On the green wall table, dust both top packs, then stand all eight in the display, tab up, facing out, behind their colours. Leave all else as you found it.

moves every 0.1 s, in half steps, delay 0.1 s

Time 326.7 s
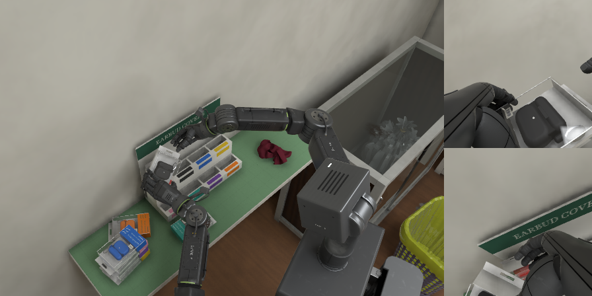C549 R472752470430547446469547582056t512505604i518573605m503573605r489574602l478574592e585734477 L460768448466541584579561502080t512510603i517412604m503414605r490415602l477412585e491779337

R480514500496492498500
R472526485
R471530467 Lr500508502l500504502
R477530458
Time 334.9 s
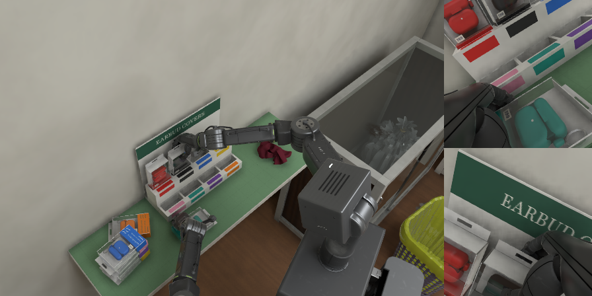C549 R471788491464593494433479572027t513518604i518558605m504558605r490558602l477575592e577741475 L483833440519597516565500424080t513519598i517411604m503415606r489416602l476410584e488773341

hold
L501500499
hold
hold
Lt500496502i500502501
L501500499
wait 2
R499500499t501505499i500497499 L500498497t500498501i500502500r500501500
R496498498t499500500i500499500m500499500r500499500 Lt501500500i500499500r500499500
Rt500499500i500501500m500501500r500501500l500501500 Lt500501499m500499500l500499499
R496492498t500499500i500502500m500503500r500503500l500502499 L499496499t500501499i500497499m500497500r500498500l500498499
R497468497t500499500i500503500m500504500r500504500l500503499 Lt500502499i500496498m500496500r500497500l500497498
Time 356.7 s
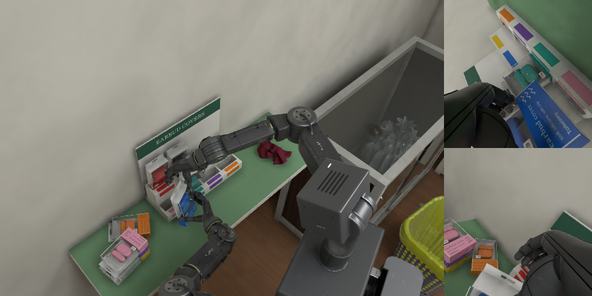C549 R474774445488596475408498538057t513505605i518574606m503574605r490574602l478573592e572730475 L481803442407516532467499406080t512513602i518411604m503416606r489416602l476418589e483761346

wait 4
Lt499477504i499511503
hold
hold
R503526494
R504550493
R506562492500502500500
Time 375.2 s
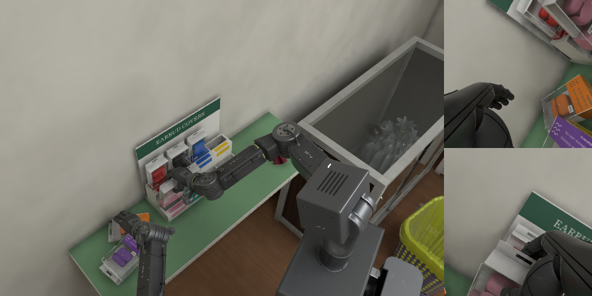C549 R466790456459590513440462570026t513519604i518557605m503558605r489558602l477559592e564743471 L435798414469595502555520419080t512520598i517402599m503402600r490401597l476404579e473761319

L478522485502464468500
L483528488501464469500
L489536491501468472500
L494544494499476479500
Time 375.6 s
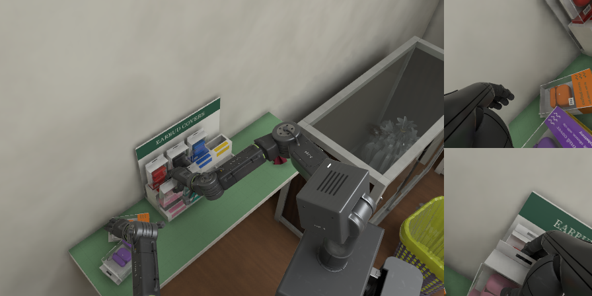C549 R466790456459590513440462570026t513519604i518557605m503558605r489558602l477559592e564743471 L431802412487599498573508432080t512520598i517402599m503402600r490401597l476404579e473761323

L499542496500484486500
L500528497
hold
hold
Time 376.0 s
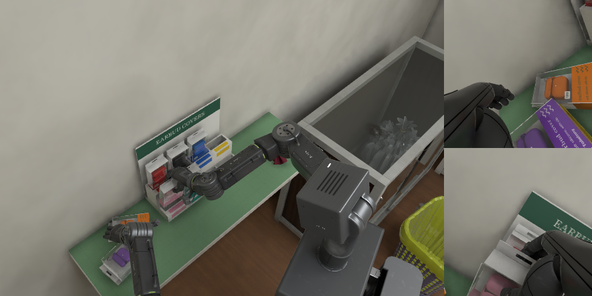C549 R466790456459590513440462570026t513519604i518557605m503558605r489558602l477559592e564743471 L431809411498600497581500441080t512520598i517402599m503402600r490401597l476404579e475763326

hold
R498508510497496494500t499520494i499488496m501495499l500499500 L502530496500502500500
R497518520495492491500t498517495i499490497m501496499r501498500 L502560493500504500500e510516504
R497524520495492491500t498515496i500491497 L502572493500506500500e514520506
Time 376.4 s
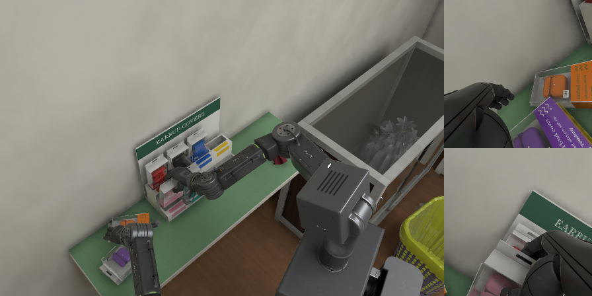C549 R466791457460591512438464570026t513519604i517557605m504558605r489558602l477559592e564743471 L431812411498600497581500441080t512520598i517402599m503402600r490401597l476404579e476763326

R500524511t498514497i500492498m500497500 L502562493e511516506
R501522501t499513497i500493498m500498500 L502546493501504501500
R503518494 L502534493t500498501i500502501m500502501r500502502l500502502
R502510484t500512498i500494499 L502522496t500496503i500504503m500504503r500505503l500505504
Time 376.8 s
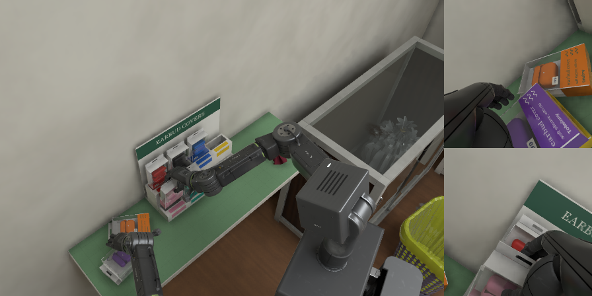C549 R466795459463592509435467569027t511518604i517557605m504558605r490558602l477559592e565744471 L431822410498600497579500439080t512520598i517402599m503402600r490401597l476404579e477766327

R502506479 L501512499r500505503
R502508484496500498500 Lt501497502i500504503m500504503r500506503l500504503
R499514499490500498500 Lt501494502i500507503m500505502r500505503l500505503
R498522516483500497500 Lt500491503i500507503m500505502r500505502l500505504
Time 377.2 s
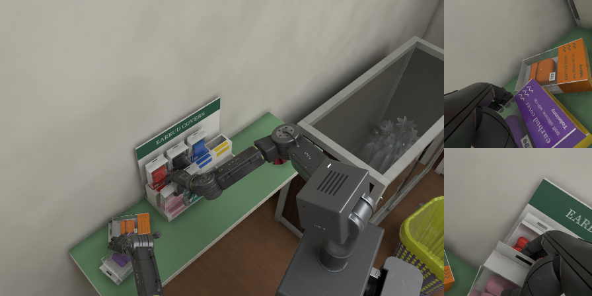C549 R466797456463593508435468569027t512518605i518557605m504558605r490558602l477559592e564745470 L431825410498600498579500438080t512516601i517406602m503406603r490407601l476409583e478767327

R497530528480498494500 Lt500493503i500507503m500505502r500505501
R495532530480498494500t501511498 Lt499500500i501500500r500505500
R494530525483498494500 Lt501500500m500503501r500505500
R493524518490500496500i500495499 Lt501498500i500501500m500505500r500505500l500501501
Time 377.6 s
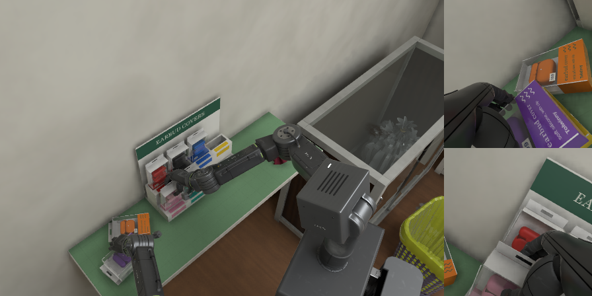C549 R465802460466594498434477571027t512518605i518557605m504558605r490558602l477559592e565746470 L431824410498600498579500439080t512516601i518408603m503412605r490414602l476413586e478767327

R496518510494500497500r499499500 Lr500505500
R497510503 Lm500505500r499500500
R500504500499500499500 Lm500505500r500499500l500503502
Lt500486506i500504501m500501500r500501500l500504502
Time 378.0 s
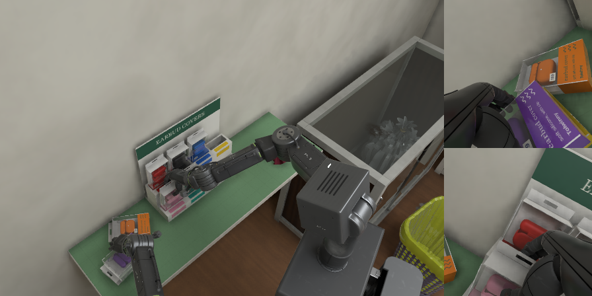C549 R464805462467594494433481572027t512518605i518557605m504558605r489558602l477559592e564747470 L431824410498600498579500438080t513518599i517409604m503416605r489415602l476414587e478767327

Lt500482507i500506502m500502500
hold
Lt500485505r500502501
Rt500506499i500497499m500499500 L501500499m500503500r500503501
R499500499t500499500i500499500m500499500r500499500 L501498499t500487504
R497498500i500501500m500501500r500501500l500501500 L501494499r500502500
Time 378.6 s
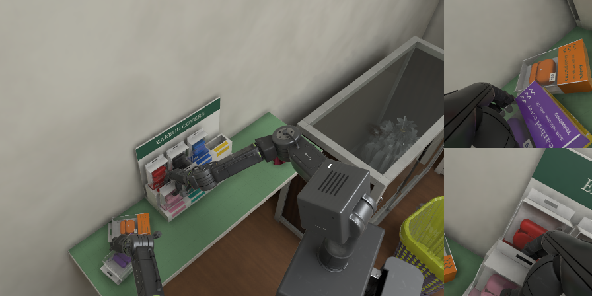C549 R464805462468594494433482572028t513518605i518557605m504558605r489558603l477559592e564747470 L431824410498600498579500439080t513515602i517410604m503416605r490416602l476418589e478767327

Rt500498500i500502500m500502500r500502500l500502500 L501492499
R501482499t500498500i500503500m500503500r500503500l500503500 L501482499t499488504i500506502
R506452494t500497500i500503500m500503500r500504500l500504500e501472507 L501468499t499487504m500504501r500502500
R512420486500496497500t500496500i500506500m500505500r500507500l500507500e507454513 L504454499500504506500
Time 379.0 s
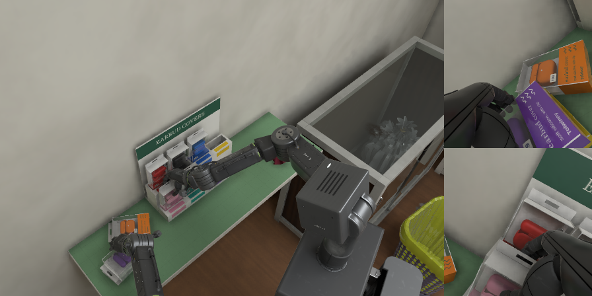C549 R464805463468595494433482572032t512515605i518560605m504560605r489560603l477561592e564747470 L431823410498600498579500439080t513515602i517410604m503416605r489416602l476418589e478767327

R520396475497490491500t500494500i500509500m500508500r500509500l500509500e510442516 L508444500495512515500
R529398458496480487500t500498500i500505500m500505500r500505500l500505500e517438517 L513444502492520527500
R538412444493470484500t500496500i500506500m500506500r500506500l500504500 L517450506489524532500
R538430439490462484500t500498500i500502500r500503500l500503500 L525458512489528535500
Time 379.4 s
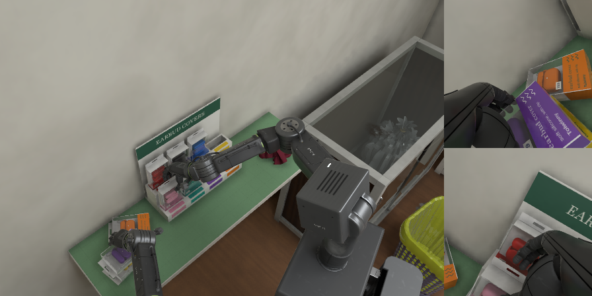C549 R466790459471595492430485569044t512510605i518567606m504567606r489568603l477569592e566738472 L431815411491599496575505434080t512515601i517411604m503416606r489416602l476418589e476765325

R531440440489456486500t500496500i500504500m500505500r500504500l500505500 L531466515491528537500t499486504i500506502r500503501
R525444445489456488500t500497500i500503500r500503499l500504500 L538472519489528538500
R521442450487456493500t500497500i500504500m500503500r501503499l500503499 L543476522489528538500
R518452461490466496500 L549482525489528538500t500485504i500506502
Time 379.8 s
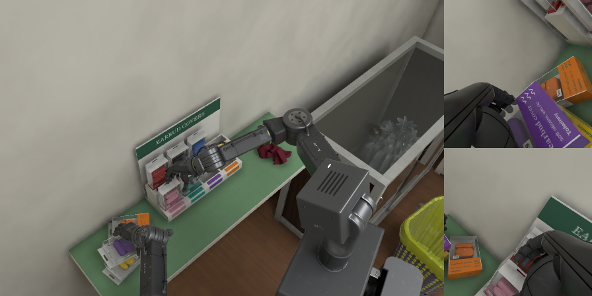C549 R472780450482597482415494552052t512507605i518571606m504572606r489572602l477574592e570731474 L435809413469595494562515423080t512515602i517411604m503416606r489416602l476418589e475764323

R512468475493478498500 L550486527489528538500
L555492528489528538500t500483504i500508502m500505500
L556494530488528537500
L559498530488528537500t499482505i500509503m500507500r500504501e508502520
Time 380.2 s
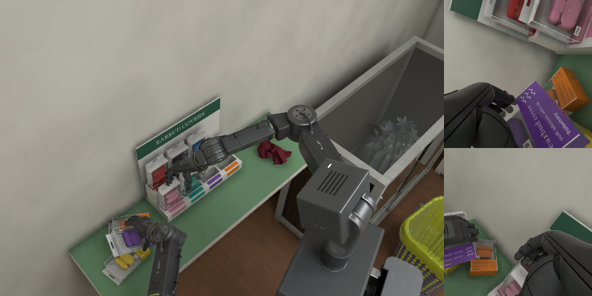C549 R474774445487596475408498539055t512506605i518574606m504573606r490574602l478573592e572729475 L442806418448585495545522413080t512513602i517411604m503416606r489416602l476418589e476765324

L560498531488528537500t499481504
L562500533489528538500t499480505i500510503
L562500533489528538500
L563500534489528538500t499478504i500512503m500508500
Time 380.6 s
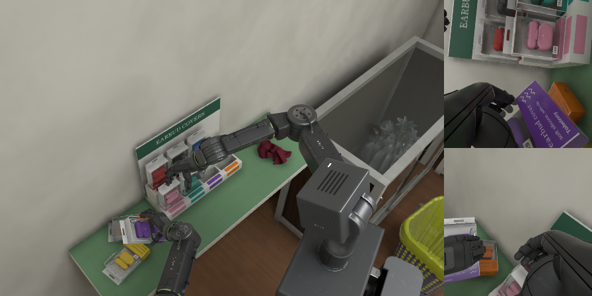C549 R474774445487596475408498539055t512506605i518574606m504573606r490574602l478573592e572728475 L451806423431572499525523406080t513513602i517411604m503416605r489416603l477418589e477766327

L563500534488528537500t499475505i500513503
L563500534488528537500
L562500533488528537500e512500533
L562500533489528538500e511496534
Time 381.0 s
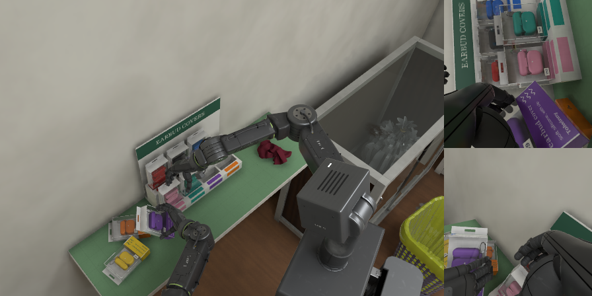C549 R474774445487596475408498539055t512506605i518574606m504573606r490574602l478573592e572728475 L461806429417556507505520402080t512513602i517413605m503416605r489416603l477418589e480767332

L559498532489528538500t499477505i500511503m500509501
L556496532489528538500
L556494532488528537500
L554492531488528537500t499477505
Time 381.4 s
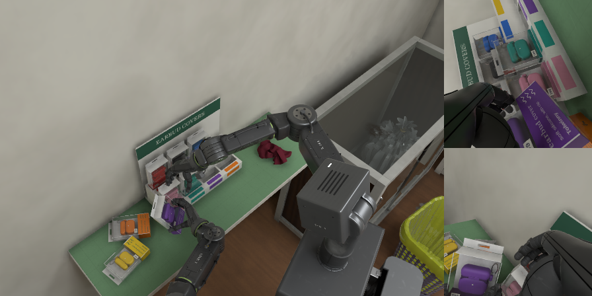C549 R474774445487596475408498539055t512506605i518574606m504573606r490574602l478573592e572728475 L470805436409537518486513402080t512514602i518412605m503416606r489416603l477418589e482767338

L554490531488528537500
L545490524489522532500t502481500i500506501m500503499r500500499l500502501
Lt502486499i500505500m500502499l500503501
L513496505498506510500t501512498i500493498m500504499r500501499l500501501
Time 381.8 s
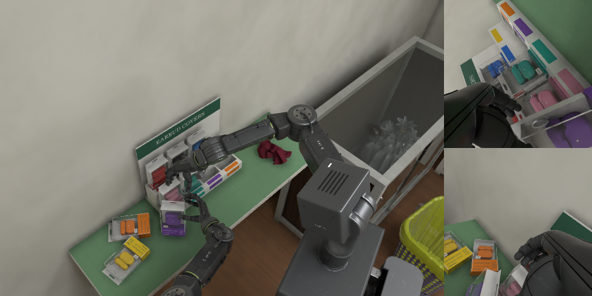C549 R474774445487596475408498539055t512506605i518574606m504573606r490574602l478573592e572728475 L479803441407520530469501405052t512490607i517424608m503425606r489420603l477418589e484766342

Lt500516498i500492498m500505500r500504500l500503501
Lt499513498i500494498m500505500r500505500l500505502
Lt500504499m500505500r500505500l500510502
Lt500499499i500502499m500505500r500504500
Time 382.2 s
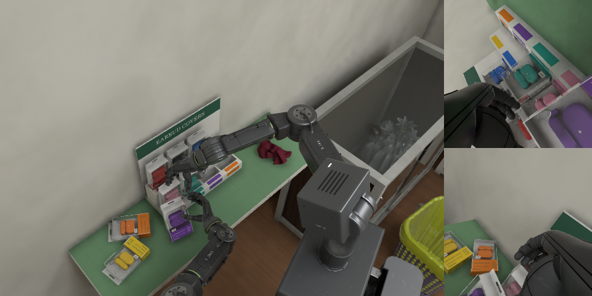C549 R474774445487596475408498539055t512506605i518574606m504573606r490574602l478573592e572728475 L480803442407516533467499406060t513497605i517420606m503430606r489422602l477422591e484766343

Lt500497500i500503500m500505500r500505500
Li500503500m500505500r500505500l500504500
Lt500496500i500504500m500505500r500505500l500504500
Lt500496500m500505500r500505500l500504500
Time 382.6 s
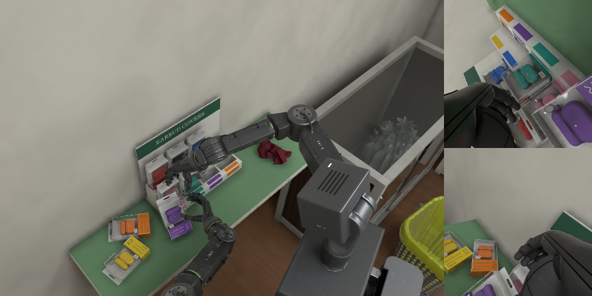C549 R474774445487596475408498539055t512506605i518574606m504573606r490574602l478573592e572728475 L481803442407516533467499406053t513495605i517423606m503436605r489428602l477431592e484766343

Li500503500m500505500r500505500l500504500
Lt500496500i500504500m500506500r500505500l500504500
Lt500496500i500504500m500506500r500505500l500504500
Lt500496500i500504500m500506500r500505500l500504500
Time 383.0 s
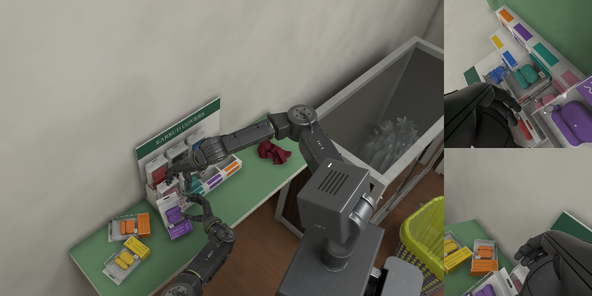C549 R474774445487596475408498539055t512506605i518574606m504573606r490574602l478573592e572728475 L480803442407516533467499406044t513491605i517427606m503442606r489434602l477436592e484766343

Lt500495500i500504500m500506500r500505500l500505500
Lt500495500i500504500m500506500r500505500l500505500
Lt500495500i500504500m500506500r500505500l500505500
Lt500495500i500505500m500506500r500505500l500505500
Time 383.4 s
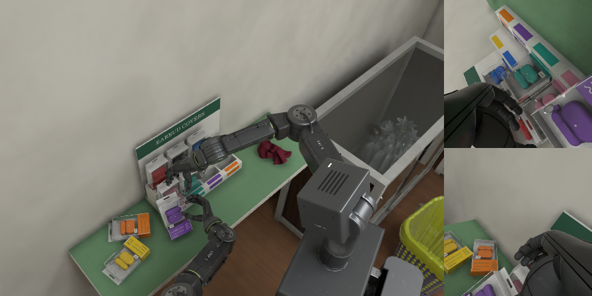C549 R474774445487596475408498539055t512506605i518574606m504573606r490574602l478573592e572728475 L480803442407516533467499406032t513486605i517432606m503449606r489440602l477442592e484766343

Lt500495500i500505500m500506500r500505500l500505500
Lt500494500i500506500m500506500r500505500l500506500
Lt500494500i500506500r500505500l500506500
Lt500494500i500506500r500506500l500506500
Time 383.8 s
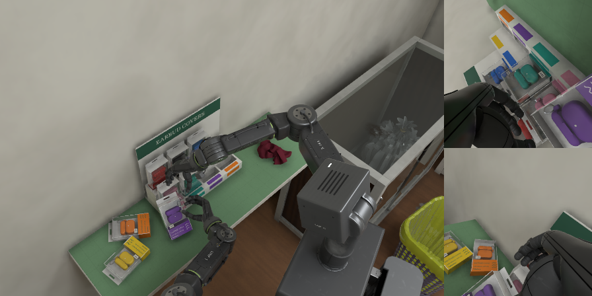C549 R474774445487596475408498539055t512506605i518574606m504573606r490574602l478573592e572728475 L480803442407516533467499406020t513480605i517438606m503456606r489446602l477448592e484766343

Lt500494500i500506500r500506500l500506500
Lt500494500i500506500r500506500l500505500
Lt500494500i500506500r500506500
Lt500494500i500506500r500505500
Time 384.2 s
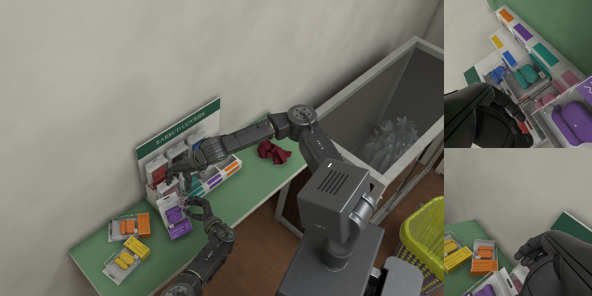C549 R474774445487596475408498539055t512506605i518574606m504573606r490574602l478573592e572728475 L480803442407516533467499406008t513473605i517445606m503459606r489453602l477455592e484766343

L504498493499502499500t500502500i500501500m500489500r500493500l500490500
L516496479492506494500t500510500i500494500m500486500r500486500l500484500
L525492465486512488500t500502500i500501500m500493500r500494500l500493500e472476477
L522490459479518481500t500505500i500497500m500494500r500494500l500494499
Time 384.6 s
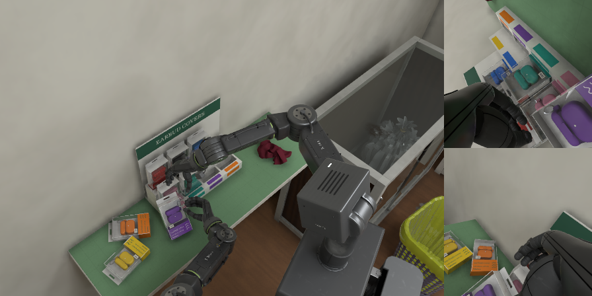C549 R474774445487596475408498539055t512506605i518574606m504573606r490574602l478573592e572728475 L481803442407517533466498406010t513472605i517448606m503451606r489450603l477448592e483766342

L511490462476524478500t500501500r500499500l500499499
L498496463477530475500t500507499i500492499m500492499r500492499l500492500
R500498497 L488502464478532474500t500501500i500499500m500499500r500499500l500499500
L481512463481536474500t500505500i500495500m500495500r500495500l500495500
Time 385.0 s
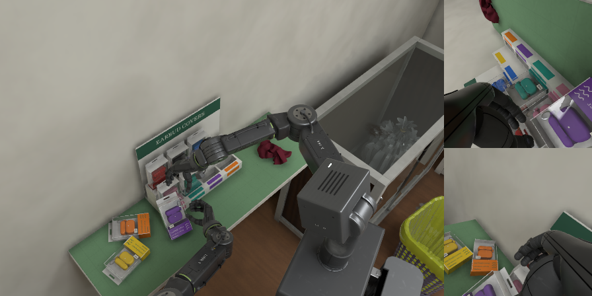C549 R474774445487596475408498539055t512506605i518574606m504573606r490574602l478573592e572728475 L484802436415531541454491412019t513476605i517445606m503445605r489444602l477442592e477759336

L477520464484536474500i500498500m500498500r500498500l500498500
L475528468488538476500t500508500i500492500m500492500r500492500l500492500
L474530473491540476500t500502500i500499500m500499500r500499500l500499500
L474534481492542477500t500506500i500495500m500494500r500494500l500495500
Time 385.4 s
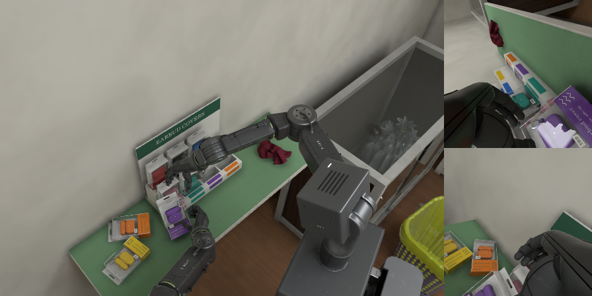C549 R474774445487596475408498539055t512506605i518574606m504573606r490574602l478573592e572728475 L481806431430547553436490424029t513481605i517440605m503440605r489439602l477437592e471752327

L473534489495540477500t500509500i500491500m500491500r500491500l500491500
L472534502495534480500t500515500i500485500m500485500r500486500l500486499
L476530512497526486500t500518500i500482500m500483500r500484500l500486497
L484520512499516490500t500518499i500485500m500482500r500485500l500487495
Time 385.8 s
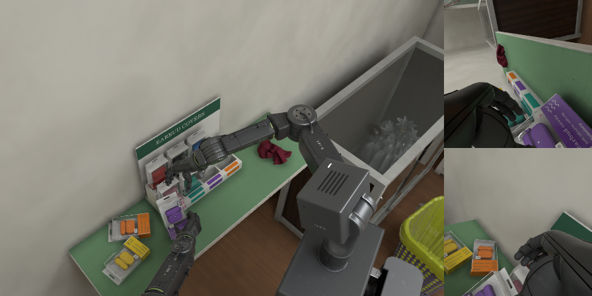C549 R474774445487596475408498539055t512506605i518574606m504573606r490574602l478573592e572728475 L477812430450557565420497440048t513491605i517430606m503430606r489429603l477427592e469749324

Lt500518496i500483496m500482497r500481497l500486492
L499502501t500517493i500484493m500483494r500482495l500488493
Li500488494m500488495
Li501490494r500493496
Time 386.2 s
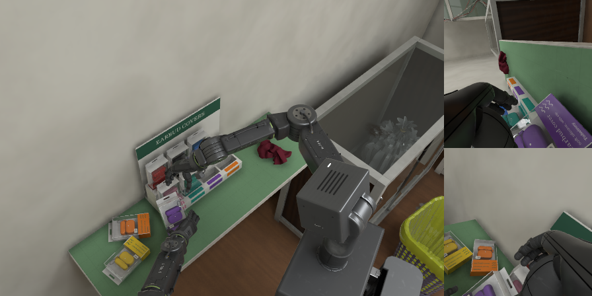C549 R474774445487596475408498539055t512506605i518574606m504573606r490574602l478573592e572728475 L475815432457559568416500446080t513513602i517410604m503408603r489408600l477411585e470750326

Ll500496497
L493512510t501501500l500496497
L481528526501500501500i500496497
L474538536t499500500
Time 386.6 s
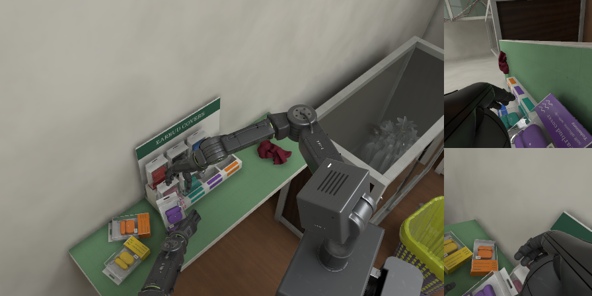C549 R474774445487596475408498539055t512506605i518574606m504573606r490574602l478573592e572728475 L475815432457559568416500446080t513519598i518403601m503401600r489401597l477405581e470750327

L475538535t499500500
L481530526501500501500
L487522518t500499501i500500499m500502501l500501501
L491514511t500494503i500512505m500506503r500504503l500505504
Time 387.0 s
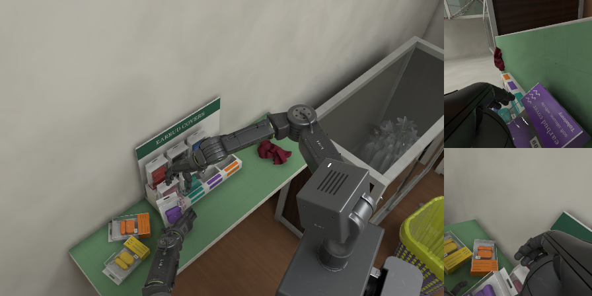C549 R474774445487596475408498539055t512506605i518574606m504573606r490574602l478573592e572728475 L471821438457559568416500446080t513520599i518403601m503401600r489401597l477404579e474756333

hold
Li500505502m500505503r500504503
L499500499t500499501m500504503r500505503l500506504
Lm500504502r500506503l500506504
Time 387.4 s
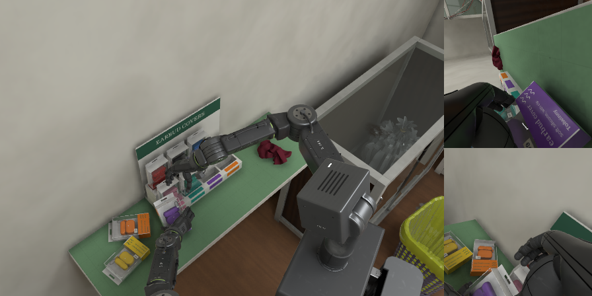C549 R474774445487596475408498539055t512506605i518574606m504573606r490574602l478573592e572728475 L470823440457558569415500447080t512516601i517411604m503407603r489404599l477408583e476758335

Lm500505501r500506502
Lm500506500r500506501l500503502
Lr500505500l500503502
Lm500505500r500505500l500504502
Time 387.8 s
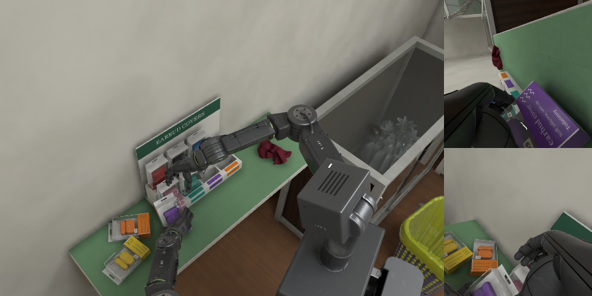C549 R474774445487596475408498539055t512506605i518574606m504573606r490574602l478573592e572728475 L470823440456558569416500446080t512518600i517411604m503413605r489411602l477414587e476758335

Lm500505500r500505500
Lm500505500r500505500l500503501
Lt501496501m500501500
Lt501488504i500503501
Lt501484505i500504501m500501500
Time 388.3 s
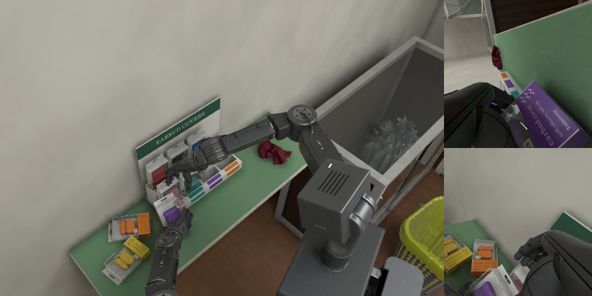C549 R474774445487596475408498539055t512506605i518574606m504573606r490574602l478573592e572728475 L470823440456558569416500446080t512519599i517411604m503417605r489418602l477419589e476758335

Lt501483506m500502500l500499500
Lt501485506i500505502
L500500500t501487505m500504500
L500500497
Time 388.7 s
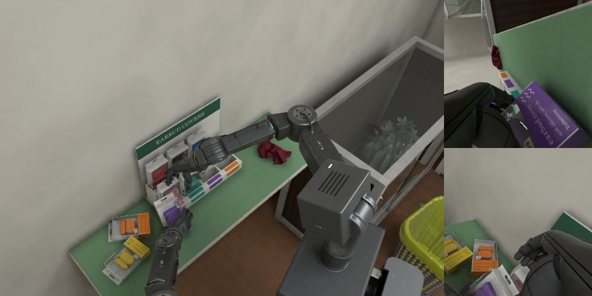C549 R474774444487596475408498539055t512506605i518574606m504573606r490574602l478573592e572728475 L470823440456558568416500446080t511517600i517411604m503416605r489417602l477418589e476758335

hold
L502500496r500503501
Lt501488504i500506502m500505501r500504501
Lt501487504i500507502
hold
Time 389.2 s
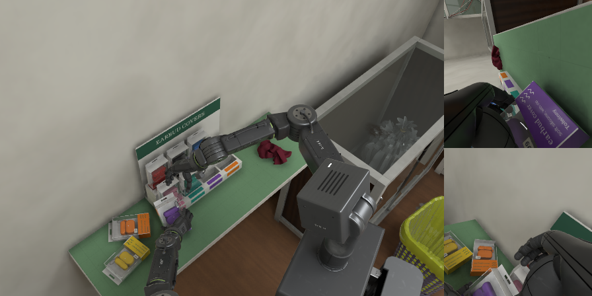C549 R474774445487596475408498539055t512506605i518574606m504573606r490574602l478573592e572728475 L470823440456558569416500446080t512515602i517411604m503416605r489417602l477418589e475758335

L500500497t501484504i500507502m501506500
Lt501483505
Lt501482505i500507502m501507500
Lt501482504i501508502m500508500
Lt501480505i500509503r501504501
Lt501479505r501505501
R501498499 L502498496t501479505i500510503m500509500
R503498500501500499500 L502496496t501478505i500512503
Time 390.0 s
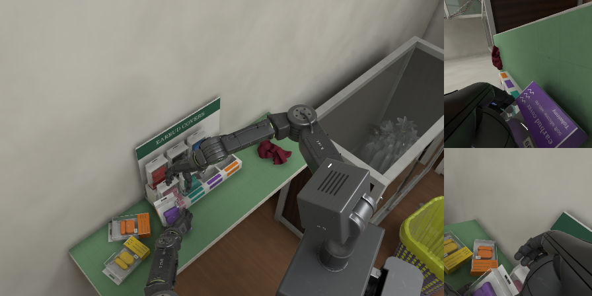C549 R474774445487596475408498539055t512506605i518574606m504573606r490574602l478573592e572728475 L470823440456558569416500446080t511513602i517412604m503416605r489417602l477418589e475758335

L503494494t501476505i500513503m501510500
L506490494
L506478494
L506464494
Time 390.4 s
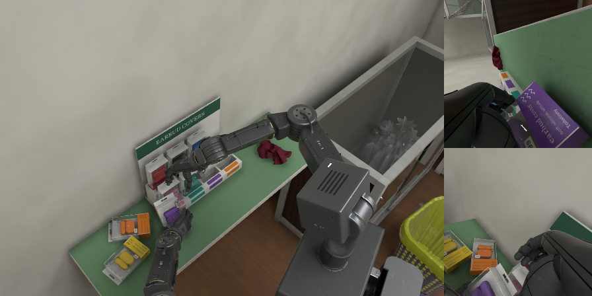C549 R474774445488596475408498539055t512506605i518574606m504573606r490574602l478573592e572728475 L470822439456558568416500446080t513513602i517413605m503416605r489417602l477418589e475757334

L507452496501492507500t498477504i500511503
L511446497504482513500
L520442495507472521500
L530442494509466524500
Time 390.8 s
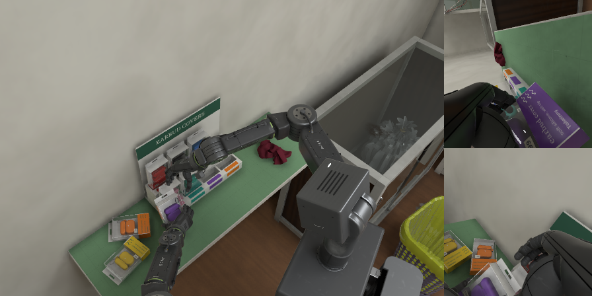C549 R474774445488596475408498539055t512506605i518574606m504573606r490574602l478573592e572728475 L471815439450556566419497442080t513512603i518412605m503417606r489417602l477418589e472752332

L536444491511462526500
L538448494514460526500e508520503
L537460498515460524500
L534472504518462524500
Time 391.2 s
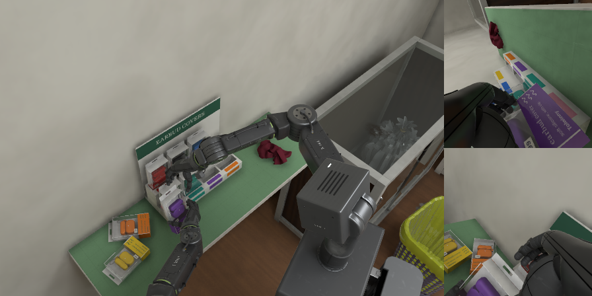C549 R474774445488596475408498539055t512506605i518574606m504573606r490574602l478573592e572728475 L476806438430543556434490425080t512512603i518413605m503417606r489417602l477418589e472753330

L527488511521462525500
L518500516522462523500
L515504522525462523500t498479504
L516500523526464522500
